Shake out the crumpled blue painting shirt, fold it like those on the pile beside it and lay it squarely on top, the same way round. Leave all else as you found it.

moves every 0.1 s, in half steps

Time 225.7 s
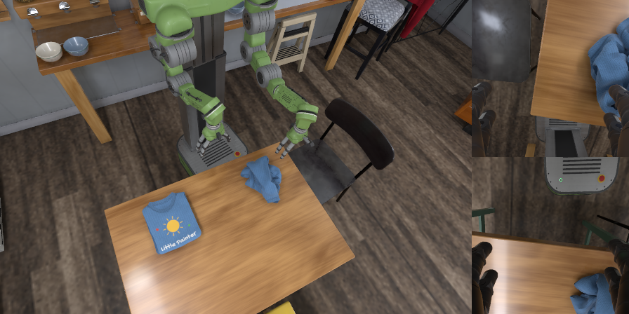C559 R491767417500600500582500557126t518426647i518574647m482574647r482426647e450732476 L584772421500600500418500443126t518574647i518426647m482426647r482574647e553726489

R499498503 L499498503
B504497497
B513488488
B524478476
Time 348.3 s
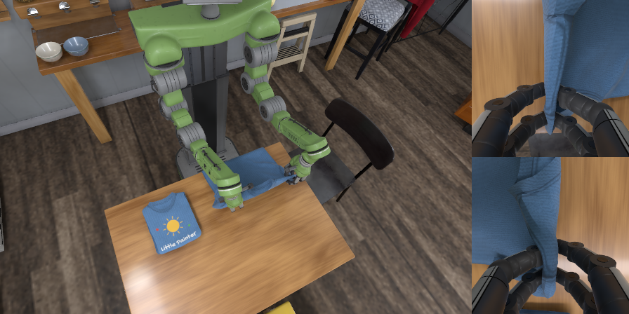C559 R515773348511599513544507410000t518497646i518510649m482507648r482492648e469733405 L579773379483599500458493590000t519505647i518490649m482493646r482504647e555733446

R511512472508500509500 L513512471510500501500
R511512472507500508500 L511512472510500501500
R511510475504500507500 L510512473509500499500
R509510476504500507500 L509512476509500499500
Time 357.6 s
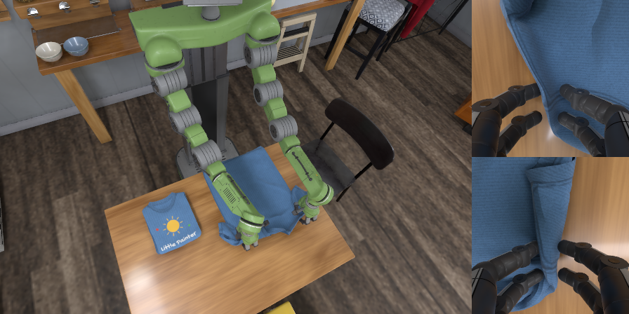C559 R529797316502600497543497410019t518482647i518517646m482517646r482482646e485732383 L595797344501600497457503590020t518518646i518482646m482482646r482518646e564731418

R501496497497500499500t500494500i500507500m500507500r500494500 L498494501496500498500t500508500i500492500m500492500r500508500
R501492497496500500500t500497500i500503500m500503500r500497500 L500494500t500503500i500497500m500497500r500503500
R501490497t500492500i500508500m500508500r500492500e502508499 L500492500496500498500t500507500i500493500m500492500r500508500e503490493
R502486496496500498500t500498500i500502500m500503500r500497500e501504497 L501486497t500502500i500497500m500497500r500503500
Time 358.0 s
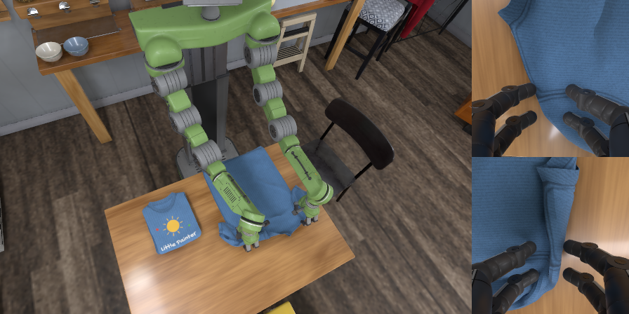C559 R530796315502600495543495410031t518476647i518523646m482523647r482477646e485732383 L595796344502600495457506590033t518525646i518476646m482476646r482524646e563731419

R502480496496500498500t500494500i500507500m500507500r500493500e501496497 L500480500496500498500t500506500i500494500m500494500r500506500e500502500
R501476497496500498500t500498500i500503500m500503500r500497500 L501474497496500498500t500503500i500497500m500497500r500503500e498506501
R501474497496500498500t500494500i500506500m500506500r500494500 L500474500496500498500t500504500i500495500m500496500r500505500
R501468495t500498500i500502500m500502500r500498500 L501466497m500497500
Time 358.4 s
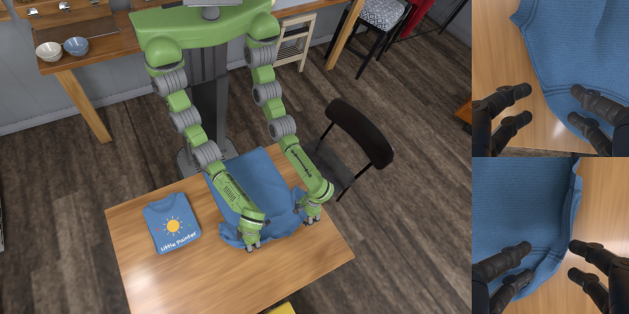C559 R531791314504600492543491410042t518471647i518529646m482529647r482471646e485732383 L595791343504600492457509590043t518530647i518471646m482470647r482530646e563732419

R501468497497500499500t500496500i500504500m500504500r500496500 L500468500497500499500t500503500i500496500m500497500r500503500
R499466498 L500466500
R498466504 L498468504
R497466507 L497464507m500499500
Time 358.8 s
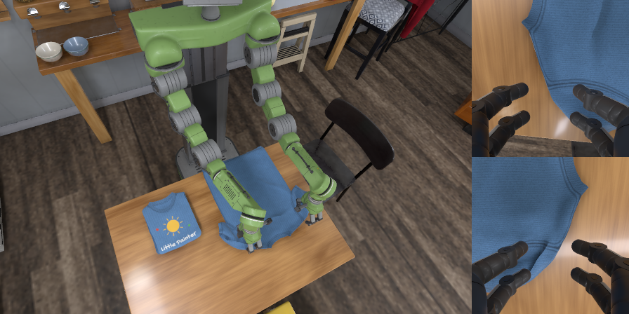C559 R531784313504599491543490410049t518467647i518532646m482532647r482468646e485730383 L595784342504599491457510590050t518533647i518467646m482468646r482532646e563730419

R494466510 L494464513
R492462514 L492462518
R488458519 L492460521
R486458523 L491458524
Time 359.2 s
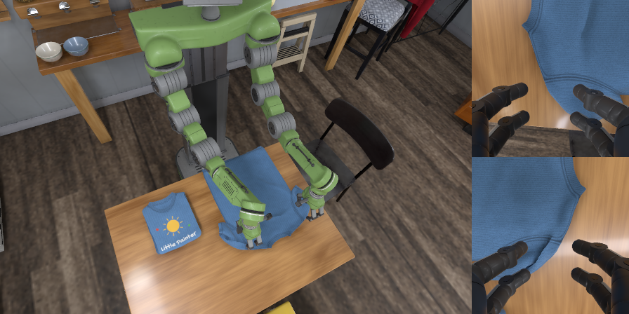C559 R529776316505599491543490410049t518467647i518533646m482533647r482467646e484729385 L594776345504599490457511590050t518533647i518467646m482467646r482532646e562730422

R485458525 L489458528e494500510
R483458526e493498509 L486458532e493500511
R484456528e498502501 L486456532e494496513
R482458529 L485458534
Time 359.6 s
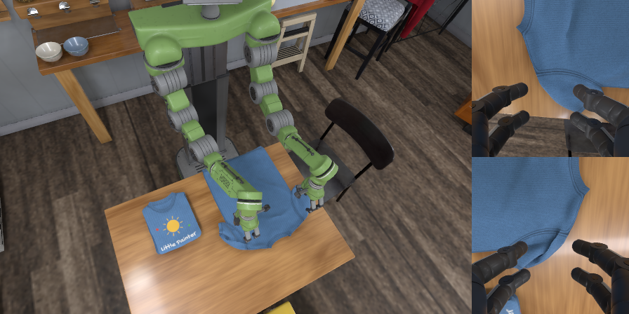C559 R526767321505599491543489410049t518467647i518533646m482533647r482467646e482730388 L592767351505599490457511590050t518533647i518467646m482467646r482532646e561730425

R481458530 L485458534
R480458533 L485458537
R482458532 L484458535
R482460532 L484460535
